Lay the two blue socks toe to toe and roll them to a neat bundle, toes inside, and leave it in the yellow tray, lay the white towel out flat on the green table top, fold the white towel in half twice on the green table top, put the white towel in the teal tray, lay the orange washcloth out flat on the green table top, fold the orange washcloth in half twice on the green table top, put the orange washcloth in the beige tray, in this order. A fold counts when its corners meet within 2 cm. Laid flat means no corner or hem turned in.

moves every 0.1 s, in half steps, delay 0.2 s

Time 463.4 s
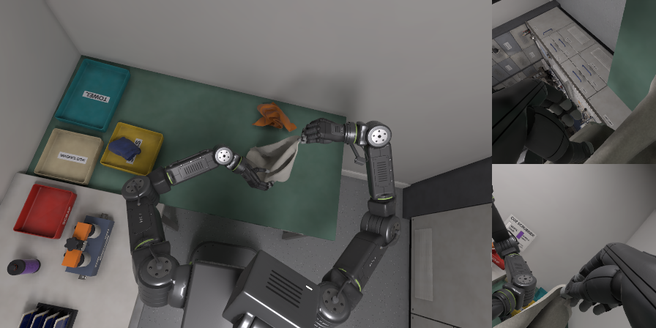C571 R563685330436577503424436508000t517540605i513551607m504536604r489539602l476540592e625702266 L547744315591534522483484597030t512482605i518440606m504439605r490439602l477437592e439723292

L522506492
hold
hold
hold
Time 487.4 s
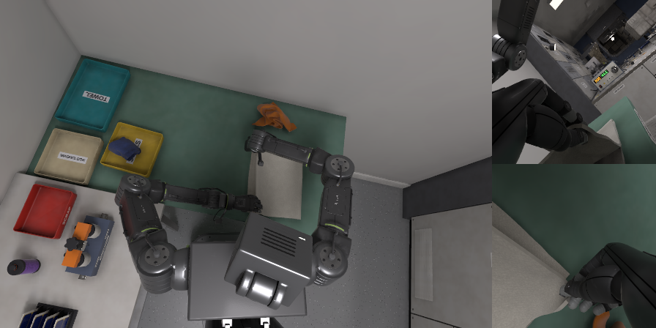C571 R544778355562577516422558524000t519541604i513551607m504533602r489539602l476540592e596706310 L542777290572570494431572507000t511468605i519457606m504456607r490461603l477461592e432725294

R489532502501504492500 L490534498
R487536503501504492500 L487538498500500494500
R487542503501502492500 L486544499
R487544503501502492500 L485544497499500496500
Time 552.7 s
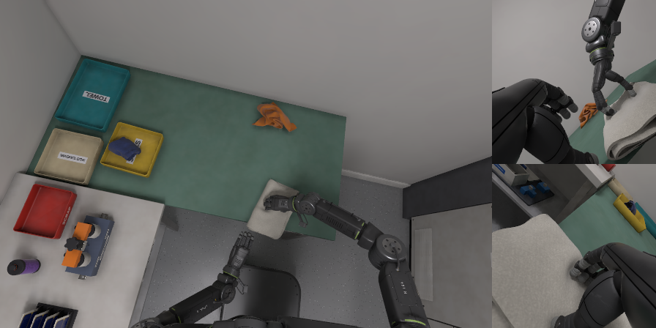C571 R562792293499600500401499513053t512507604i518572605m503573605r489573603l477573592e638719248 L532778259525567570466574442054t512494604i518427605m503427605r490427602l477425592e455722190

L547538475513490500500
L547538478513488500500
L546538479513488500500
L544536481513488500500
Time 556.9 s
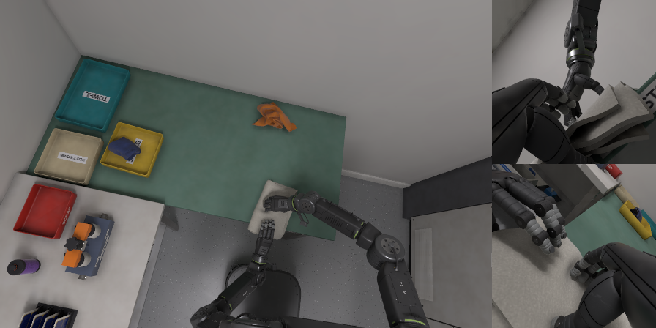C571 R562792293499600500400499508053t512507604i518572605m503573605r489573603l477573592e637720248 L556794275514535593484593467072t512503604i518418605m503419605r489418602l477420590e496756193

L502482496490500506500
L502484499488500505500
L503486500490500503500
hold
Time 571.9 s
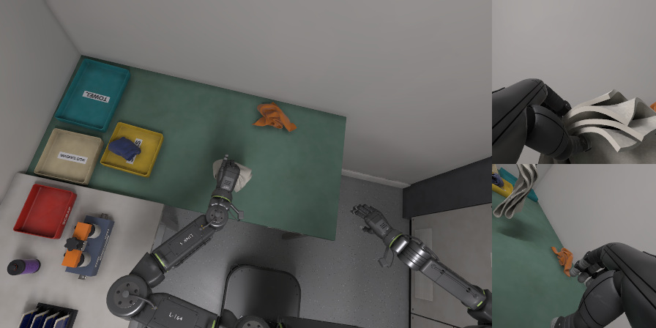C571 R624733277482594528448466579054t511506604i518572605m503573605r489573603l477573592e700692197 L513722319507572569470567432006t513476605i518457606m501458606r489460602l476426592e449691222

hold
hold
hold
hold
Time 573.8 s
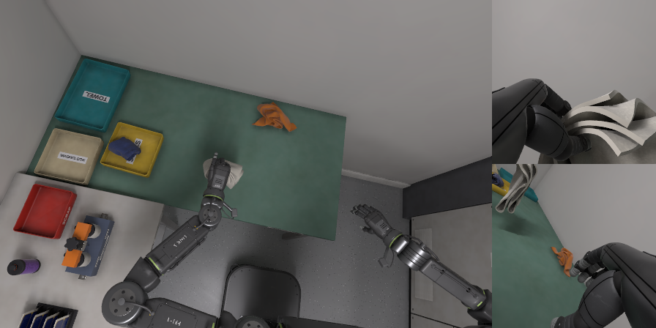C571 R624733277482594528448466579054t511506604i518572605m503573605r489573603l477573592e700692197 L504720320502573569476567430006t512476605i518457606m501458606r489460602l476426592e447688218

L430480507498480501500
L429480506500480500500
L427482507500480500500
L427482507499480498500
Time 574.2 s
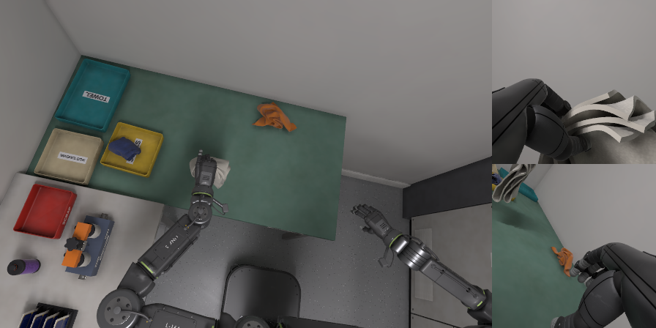C571 R624733277482594528448466579054t511506604i518572605m503573605r489573603l477573592e700692197 L492717321494573568483566427006t512476605i518457606m501458606r489460602l476426592e446685215

L430482507497480500500
L431482506497480500500
L431482506498480501500
L430482505498480501500
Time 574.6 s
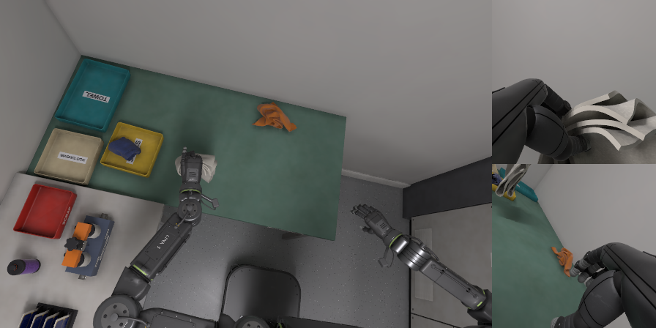C571 R624733277482594528448466579054t511506604i518572605m503573605r489573603l477573592e700692197 L480714323488574566491565425006t512476605i518457606m501458606r489460602l476426592e446683212

L429482506498480501500
L429480506498480501500
L430478507500480500500
L430478507500480500500
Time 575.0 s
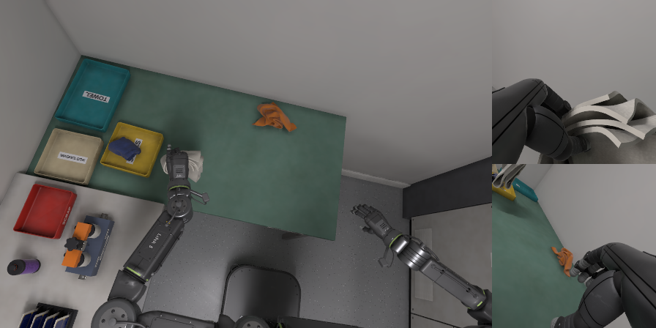C571 R624733277482594528448466579054t511506604i518572605m503573605r489573603l477573592e700692197 L469712325480575563499565424006t511476605i518457606m501458606r489460603l476426592e445681211

L430480507500480500500
L429482506497480500500
L427480507497478500500
L427480507498478501500
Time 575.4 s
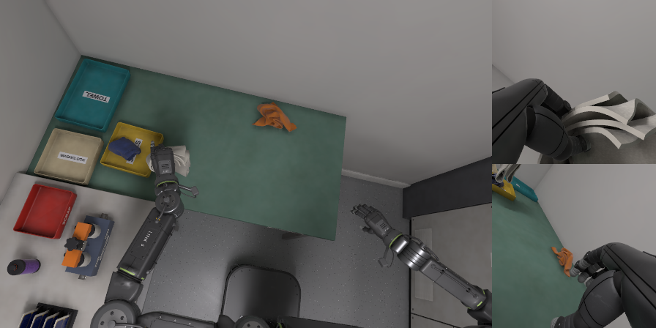C571 R624733277482594528448466579054t511506604i518572605m503573605r489573603l477573592e700692197 L457709326474575561507564424006t511476605i518457606m501458606r489460603l476426592e445681210

L430478507498480501500
L430478507500480500500
L431478506500480500500
L430480505500480500500
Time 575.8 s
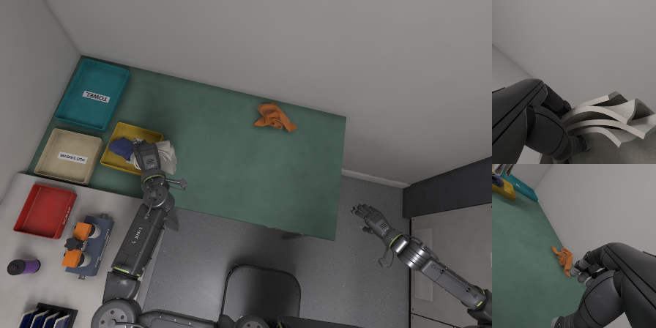C571 R624733277482594528448466579054t511506604i518572605m503573605r489573603l477573592e700692197 L445706328467576556516563424006t511476605i518457606m501458606r489460603l476426592e446681211

L431480506498480501500
L430480507497480500500
L431482509497480500500
L431482509500480500500
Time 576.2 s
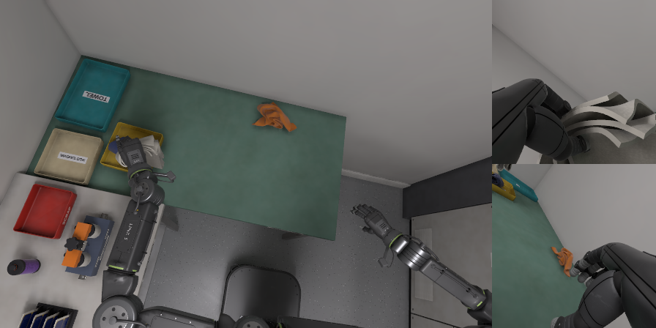C571 R624733277482594528448466579054t511506604i518572605m503573605r489573603l477573592e700692197 L433703329461576552524563426006t511476605i518457606m501458606r489460603l476426592e446682213

L434482506500480500500
L453486504
Li498516493m503510496
hold
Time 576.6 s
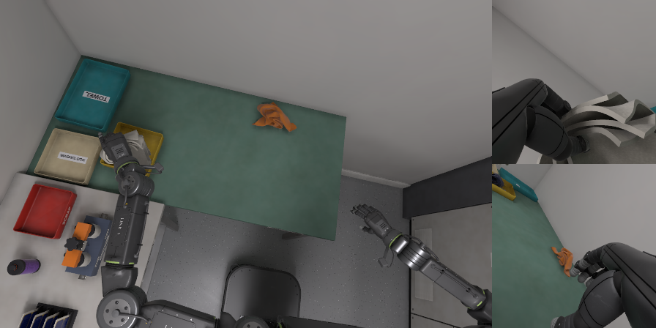C571 R624733277482594528448466579054t511506604i518572605m503573605r489573603l477573592e700692197 L422701331456577547532562428006t511477605i518457606m501458606r489460603l476426592e447684217

Lm502510495r501505498
L502496496500498500500
Lt505466486
hold
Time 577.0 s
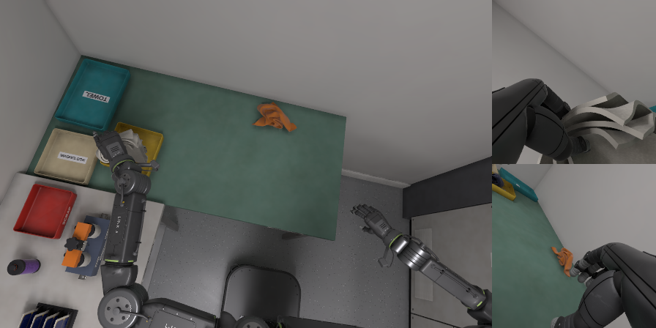C571 R624733277482594528448466579054t511506604i518572605m503573605r489573603l477573592e700692197 L420700331455577546533562429006t511477605i517458605m504458606r489460603l476426592e447685218

hold
hold
hold
hold
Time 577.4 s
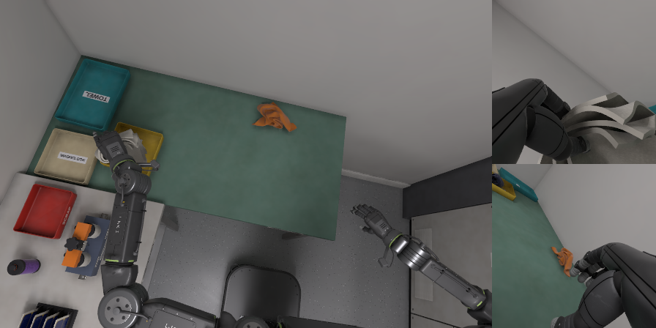C571 R624733277482594528448466579054t511506604i518572605m503573605r489573603l477573592e700692197 L420700331455577546534562429006t510477605i517458605m504458606r489460603l476426592e447685218

L503496497
hold
hold
hold
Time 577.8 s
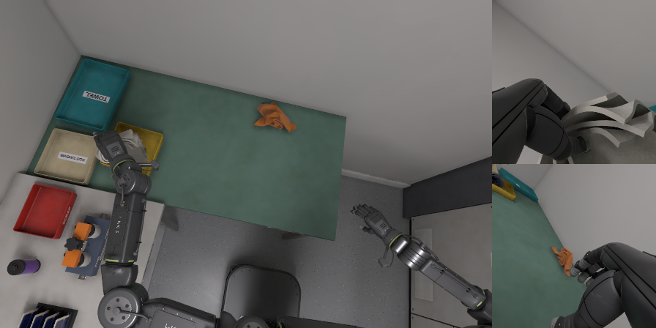C571 R624733277482594528448466579054t511506604i518572605m503573605r489573603l477573592e700692197 L420700331455577546534562429006t510477605i517458605m504458606r489460603l476426592e447685218

B503506499
B507516498
B512527497
B517536497
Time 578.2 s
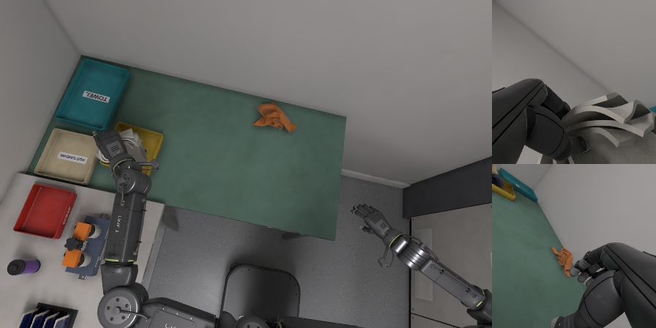C571 R623733277481594529449466579054t511506604i518572605m503573605r489573603l477573592e699692197 L420699332455577546533562429006t510477605i517458605m504458606r489460603l476426592e446685219

B522545496
B525551495
B526555494
B527557494
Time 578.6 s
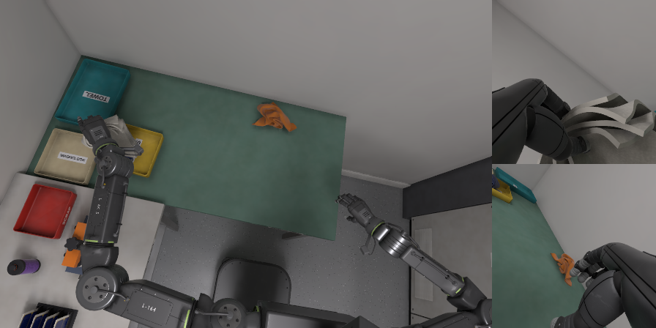C571 R608733288482594529449466579054t511506604i518572605m503573605r489573603l477573592e686692206 L405700345456577546533562429006t510477605i517458605m504458606r489460603l476426592e433685230

B527557494
B526555494
B523550495
B520543495
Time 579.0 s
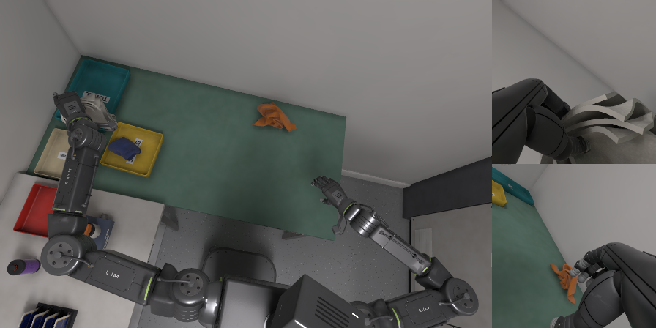C571 R587733303483594529451466580054t511506604i518572605m503573605r489573603l477573592e664692218 L385700364457577547532562428006t510477605i517458605m504458606r489460603l476426592e412685247

B517534496
B512524497
B506514499
B504505500
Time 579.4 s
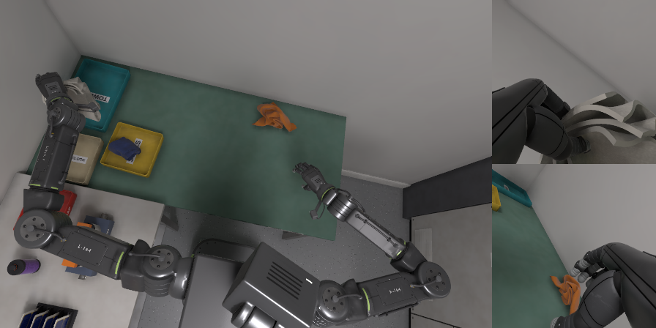C571 R572733314483594529452466581054t511506604i518572605m503573605r489573603l477573592e647692228 L371701377457577548531562427006t510477605i517458605m504458606r489460603l476426592e395685261

B508501500
B518502499
B528505499
B537506499
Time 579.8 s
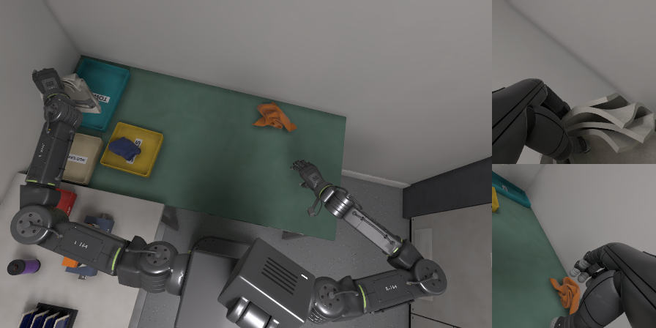C571 R572733316483594530452466581054t511506604i518572605m503573605r489573603l477573592e644692232 L370699379457577548530562428006t510477605i517458605m504458606r489460603l476426592e392685265

B544507498
B550509498
L503496497 B553509498
B554509498
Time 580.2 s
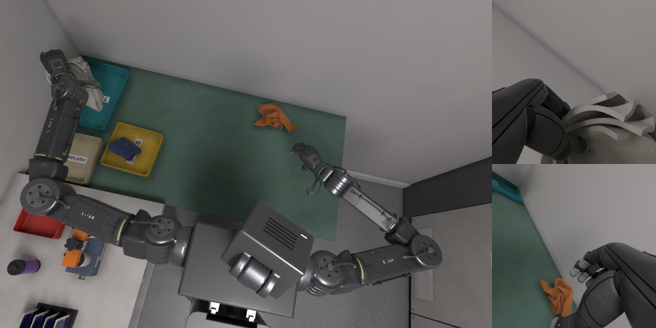C571 R572733334483594529452466581054t511506604i518572605m503573605r489573603l477573592e644692247 L371700399458577548530562427006t510477605i517458605m504458606r489460603l476426592e393685282

B554509498
B552509498
B547508498
B540507498
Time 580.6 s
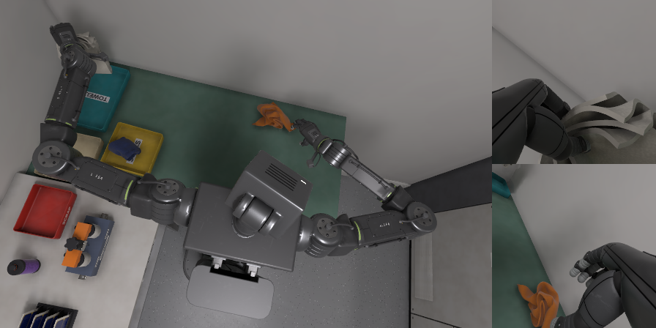C571 R574733358483594529453466581054t511506604i518572605m503573605r489573603l477573592e645692270 L373700424458577548530562427006t511477605i517458605m504458606r489461603l476426592e394685307

B533505499
B524504499
B514502499
hold
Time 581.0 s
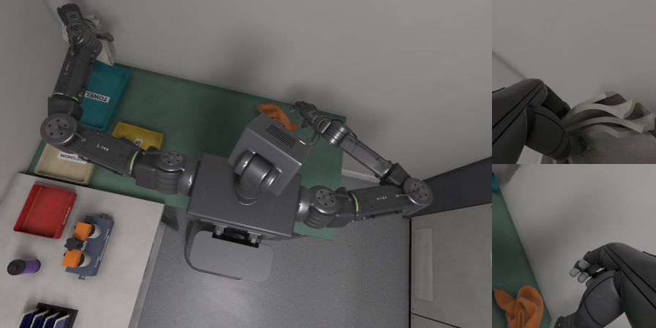C571 R575733375483594529453466582054t511506604i518572605m503573605r489573603l477573592e646692288 L375700442458577548529562427006t511477605i517458605m504458606r489461603l476426592e395685325

hold
hold
hold
hold
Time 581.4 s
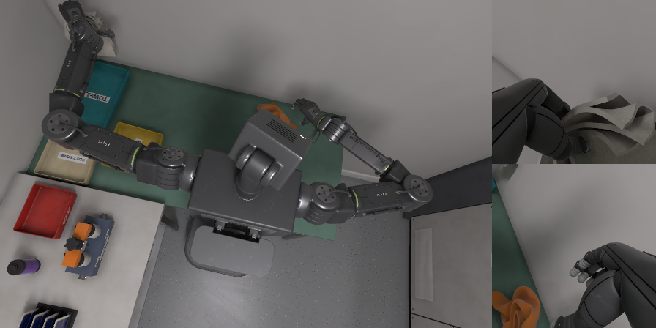C571 R575733376483594530453466582054t511506604i518572605m503573605r489573603l477573592e647692291 L375700443458577549529562427006t511477605i517458605m504458606r489461603l476426592e395685329

hold
hold
hold
hold
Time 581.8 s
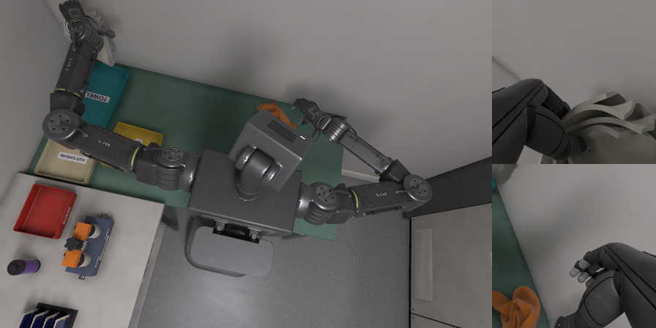C571 R575733377483594529453466582054t511506604i518572605m503573605r489573603l477573592e646692292 L375700444458577548529562427006t511477605i517458605m504458606r489461603l476426592e396685329

hold
hold
hold
hold
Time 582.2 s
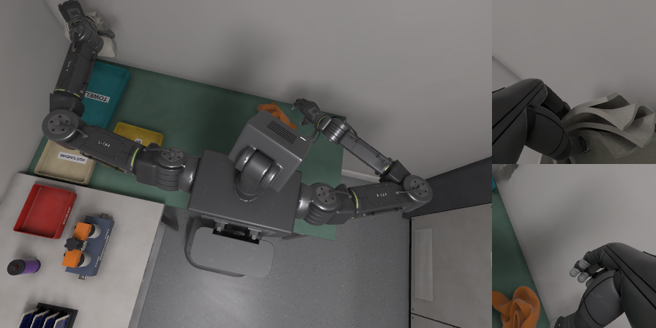C571 R575733376483594529453466582054t511506604i518572605m503573605r489573603l477573592e646692291 L375700444458577548529562427006t511477605i517458605m504458606r489461603l476426592e395685329

hold
hold
hold
hold
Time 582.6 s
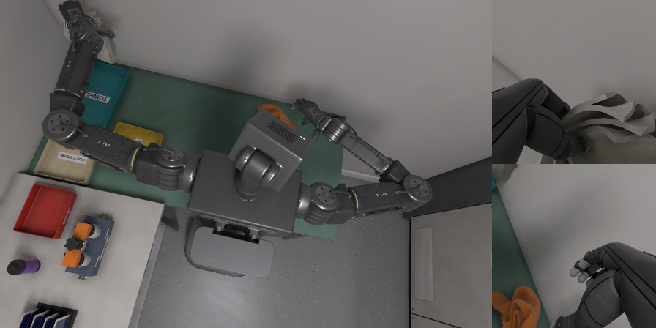C571 R575733377483594529453466582054t511506604i518572605m503573605r489573603l477573592e646692291 L375700444458577548529562427006t511477605i517458605m504458606r489461603l476426592e395685329

hold
hold
hold
hold
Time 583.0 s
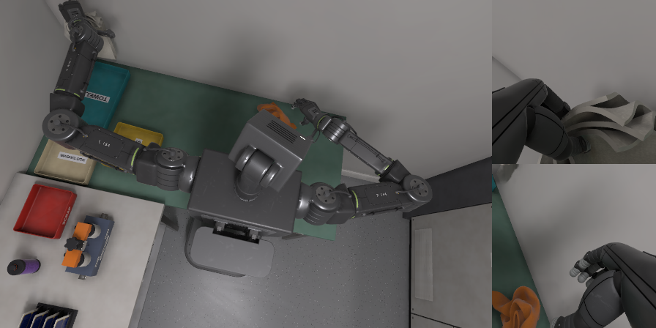C571 R575733377483594529453466582054t511506604i518572605m503573605r489573603l477573592e646692291 L375700444458577548529562427006t511477605i517458605m504458606r489461603l476426592e395685329

hold
hold
hold
hold
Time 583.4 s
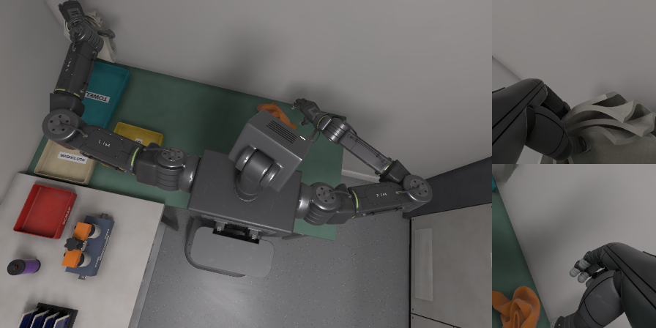C571 R575733377483594529453466582054t511506604i518572605m503573605r489573603l477573592e646692291 L375700444458577548529562427006t511477605i517458605m504458606r489461603l476426592e395685329

hold
hold
hold
hold
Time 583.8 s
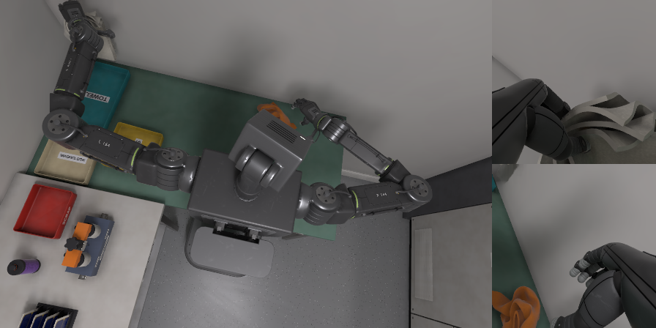C571 R575733377483594529453466582054t511506604i518572605m503573605r489573603l477573592e646692291 L375700444458577548529562427006t511477605i517458605m504458606r489461603l476426592e395685329

hold
hold
hold
hold
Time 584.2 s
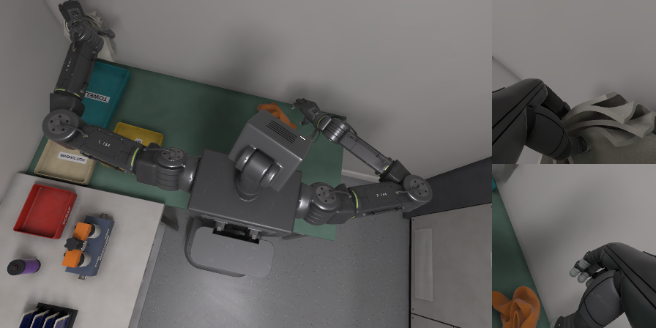C571 R575733377483594529453466582054t511506604i518572605m503573605r489573603l477573592e646692291 L375700444458577548529562427006t511477605i517458605m504458606r489461603l476426592e395685329

hold
hold
hold
R502502499 L503500497
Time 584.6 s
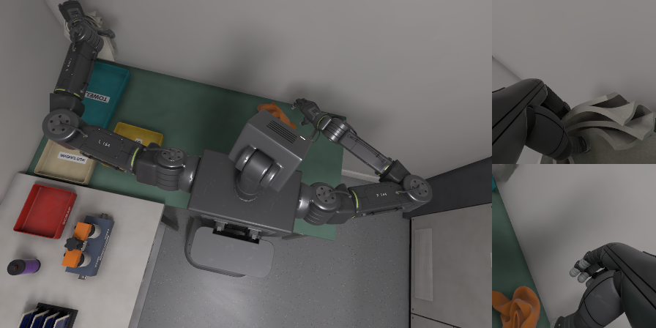C571 R575733377483594529453466582054t511506604i518572605m503573605r489573603l477573592e646692291 L375700444458577548529562427006t511477605i517458605m504458606r489461603l476426592e395685329

R502514499e500516503 L503512497e500516503
R500530497e500532503 L503528497e501534502
R500548497e498550501 L500546497e501550502
R500562497e498558501 L500560497e501556502
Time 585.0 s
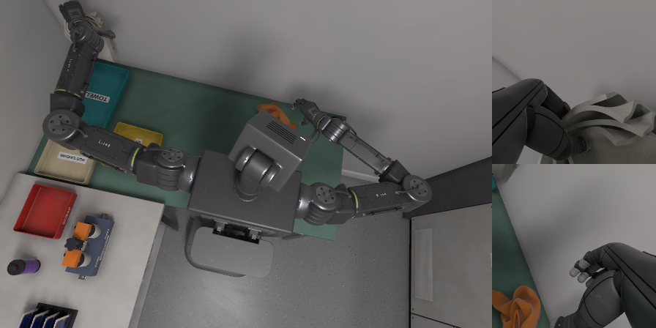C571 R575734377483594529453466582054t511506604i518572605m503573605r489573603l477573592e646693292 L375701444458577548529562427006t511477605i517458605m504458606r489461603l476426592e395686329

R500564497e498558501 L500562497e501556502
R503556497e498552501 L502554496e501552502
R503550497e500550500 L502548496e501550502
R503546497e501548502 L502544496e501550502
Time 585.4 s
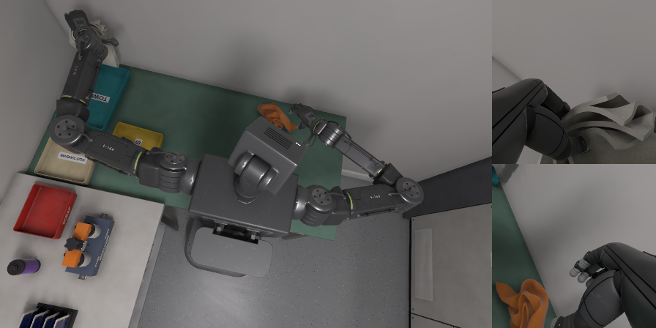C571 R575744377483594529453466582054t511506604i518572605m503573605r489573603l477573592e646701292 L375711444458577548529562427006t511477605i517458605m504458606r489461603l476426592e395693329

R500550497e500552503 L503548497e500552503
R500552497e500554503 L502550499e500554503
R500554497e500556503 L502552499e501556502
R502550499e501554502 L500548497e501558502
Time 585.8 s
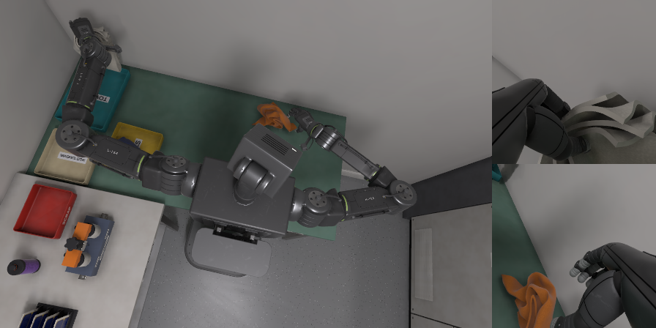C571 R575752377483594529453466582054t511506604i518572605m503573605r489573603l477573592e646709292 L375719444458577548529562427006t511477605i517458605m504458606r489461603l476426592e395701329

R502538499e500548500 L502536496e501554502
L502520496
hold
hold
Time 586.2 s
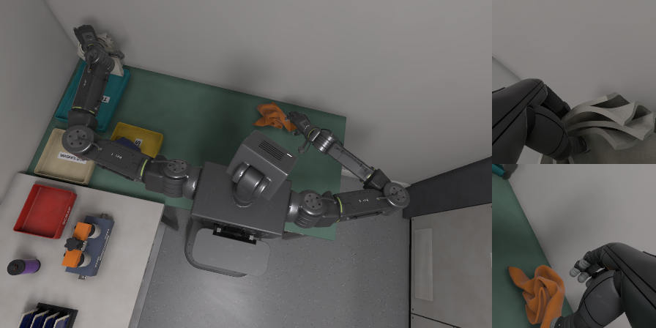C571 R575759377483594529453466582054t511506604i518572605m503573605r489573603l477573592e646717292 L375726444458577548529562427006t511477605i517458605m504458606r489461603l476426592e395710329

R502502496
hold
hold
hold
hold
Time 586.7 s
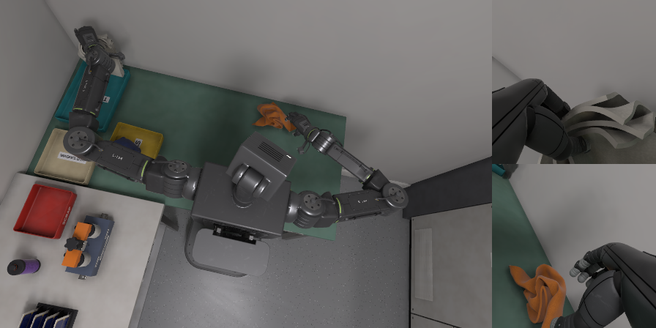C571 R575760377483594529453466582054t511506604i518572605m503573605r489573603l477573592e646719292 L375727444458577548529562427006t511477605i517458605m504458606r489461603l476426592e395712329

hold
L487502500
L475506505
L467510505
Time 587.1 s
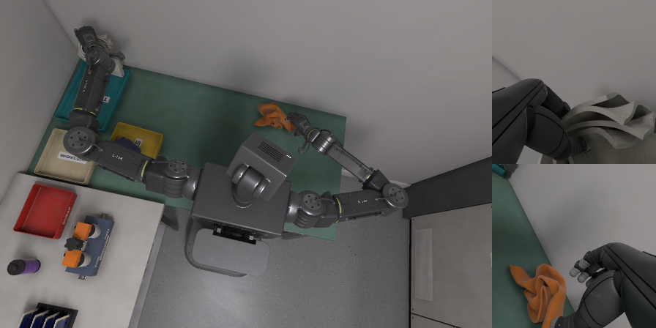C571 R575760377483594529453466582054t511506604i518572605m503573605r489573603l477573592e646719291 L375727444458577548529562427006t511477605i517458605m504458606r489461603l476426592e395712329

L467514505
L473516502
L480520501
L489524499500502503500
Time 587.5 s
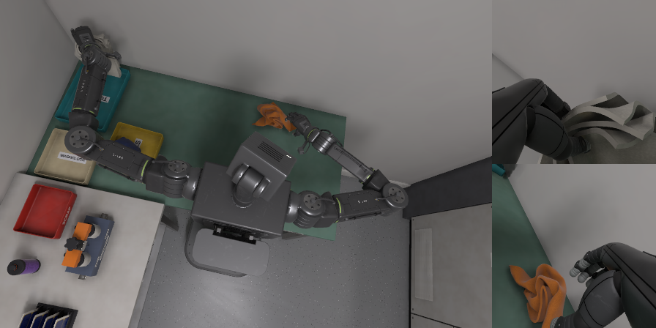C571 R575760377483594529453466582054t511506604i518572605m503573605r489573603l477573592e646719291 L371729445458577548529562427006t511477605i517458605m504458606r489461603l476426592e396713330

L495528497
L496532495
L496534493500502500500
L497538490
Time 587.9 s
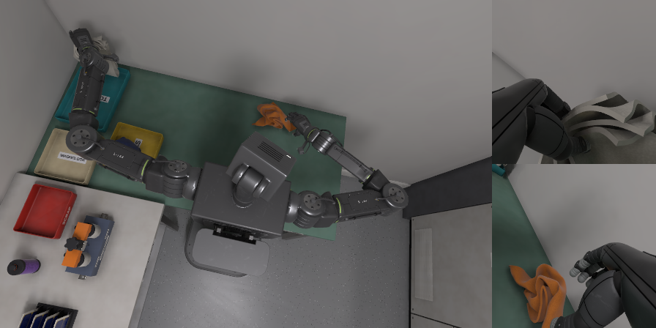C571 R575760377483594529453466582054t511506604i518572605m503573605r489573603l477573592e646719291 L368733445458577549528562427006t511477605i517458605m504458606r489461603l476426592e396714331

L497540487
L496540483500504500500
L495540478500508500500
L494542471500510500500
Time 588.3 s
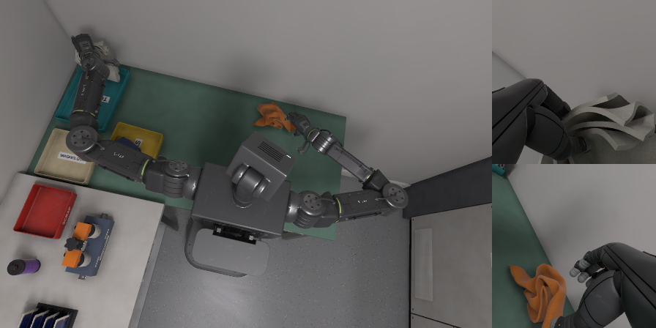C571 R575760377483594529453466582054t511506604i518572605m503573605r489573603l477573592e646719291 L367739445459577549528562426006t511477605i517458605m504458606r489461603l476426592e396714330

L491542465500512500500
L489542459500512500500
L485544455500512500500
L483546449499510498500
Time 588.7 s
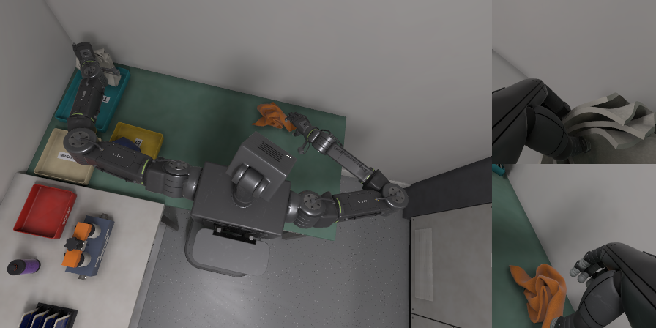C571 R575760377483594529453466582054t511506604i518572605m503573605r489573603l477573592e646719291 L366746441461576551524562425006t511477605i517458605m504458606r489461603l476426592e395713327

L481546448499510498500
L488534458499508498500
hold
hold
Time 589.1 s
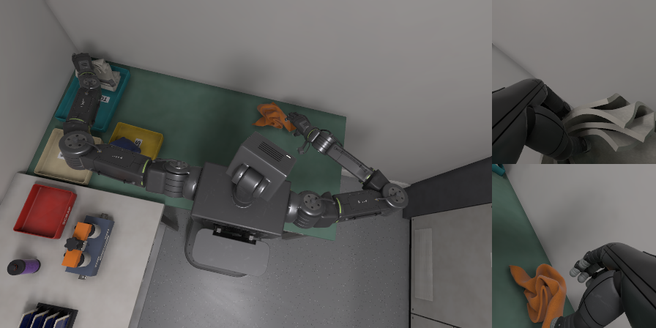C571 R575760377483594529453466582054t511506604i518572605m503573605r489573603l477573592e646719291 L363753434464576553519562424006t511477605i517458605m504458606r489461603l476426592e393709323

hold
hold
hold
L500498497
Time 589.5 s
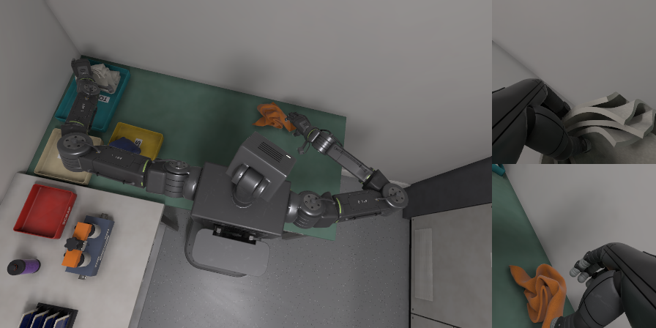C571 R575760377483594529453466582054t511506604i518572605m503573605r489573603l477573592e646719292 L363756431465577554518562423006t511477605i517458605m504458606r489461603l476426592e393708321

hold
hold
hold
hold
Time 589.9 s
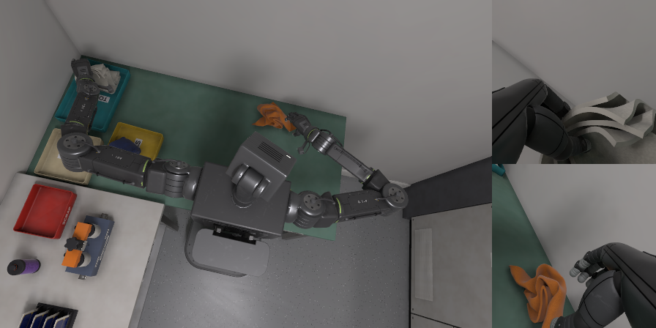C571 R575760377483594529453466582054t511506604i518572605m503573605r489573603l477573592e646719292 L362756431465577554518562423006t511477605i517458605m504458606r489461603l476426592e393708321

hold
Re499500498 Le499510496
hold
Re498500501 Le499516496
hold
Re498500501 Le499516496
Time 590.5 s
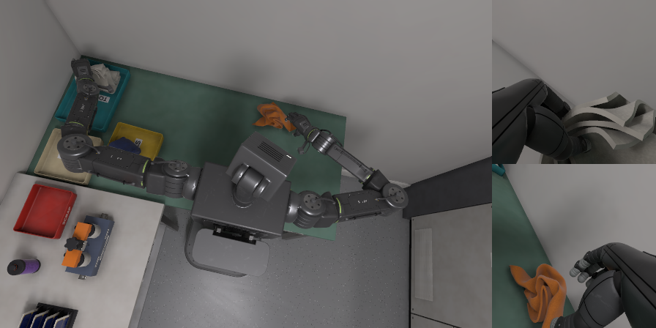C571 R575760376483594529453466582054t511506604i518572605m503573605r489573603l477573592e646719291 L362756431465577554518562423006t511477605i517458605m504458606r489461603l476426592e393709321

hold
Re499500498 Le499516496
hold
Re499500498 Le499516496
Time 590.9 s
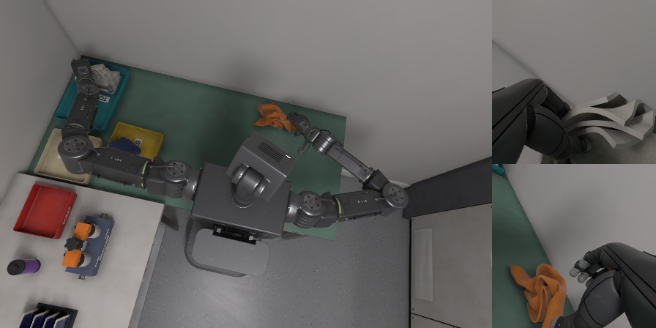C571 R575760377483594529453466582054t511506604i518572605m503573605r489573603l477573592e646719292 L362756431465577554518562423006t511477605i517458605m504458606r489461603l476426592e393711320

hold
Re499500498 Le500520494
hold
Re499500498 L499498496e499524493
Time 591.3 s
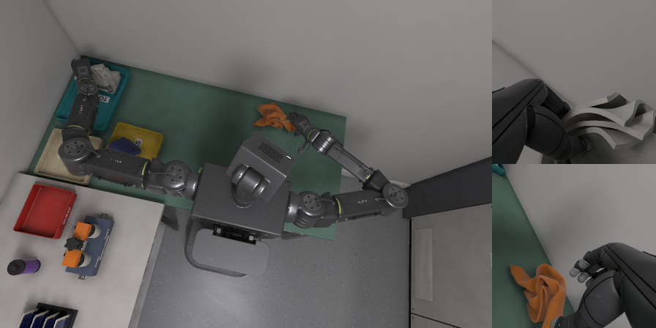C571 R575760376483594529453466582054t511506604i518572605m503573605r489573603l477573592e646719291 L362756431465577554518562423006t511477605i517458605m504458606r489461603l476426592e393713319

L493512482503502500500
L487524469504506502500
L482536458507508502500e498532464
L480540452507508502500
